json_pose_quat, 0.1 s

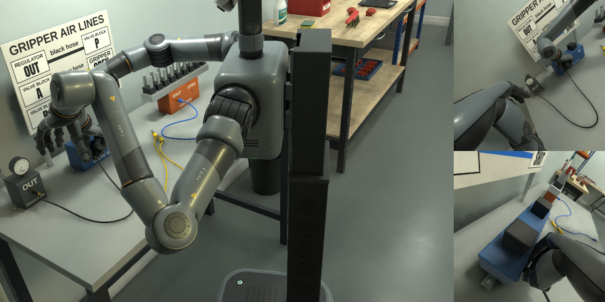R 609 -30 910, 17 15 -97, -34 -92 -21, 8, tips 14 35 123, 25 59 124, 6 59 124, -14 43 57. L 458 299 1137, 0 0 -100, -91 42 0, 96, tips 17 13 122, 29 -106 123, 6 -107 125, -18 -107 121. Base. Camera -122 1115 1687, 19 -83 -53, -98 -19 -6
{"right": {"position": [0.609, -0.030, 0.910], "rotation": [0.092, -0.976, 0.183, -0.070], "gripper": 0.008, "thumb": [0.014, 0.035, 0.123], "index": [0.025, 0.059, 0.124], "middle": [0.006, 0.059, 0.124], "ring": [-0.014, 0.043, 0.057]}, "left": {"position": [0.458, 0.299, 1.137], "rotation": [0.000, -0.539, 0.843, 0.003], "gripper": 0.096, "thumb": [0.017, 0.013, 0.122], "index": [0.029, -0.106, 0.123], "middle": [0.006, -0.107, 0.125], "ring": [-0.018, -0.107, 0.121]}, "base": [0.000, 0.000, 0.000]}

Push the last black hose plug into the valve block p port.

{"right": {"position": [0.608, -0.031, 0.911], "rotation": [0.092, -0.976, 0.184, -0.071], "gripper": 0.000, "thumb": [0.018, 0.061, 0.112], "index": [0.024, 0.046, 0.119], "middle": [0.006, 0.047, 0.118], "ring": [-0.013, 0.043, 0.057]}, "left": {"position": [0.457, 0.299, 1.138], "rotation": [0.001, -0.539, 0.843, 0.002]}}
